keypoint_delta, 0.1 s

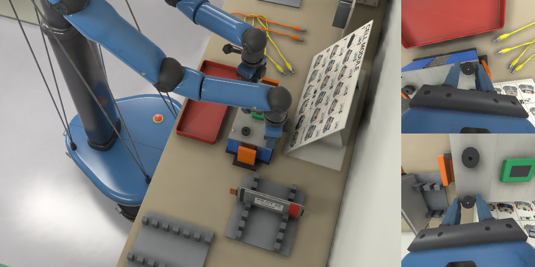R 196 1552 840, 0 100 0, 17 0 99, 37. L 139 1553 1049, 0 100 0, 64 0 77, 37. Base. Camera 1677, -1 87 48, 100 2 0

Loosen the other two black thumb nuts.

R500500500476501510525501489 L500500501516501479485501521 B500500500
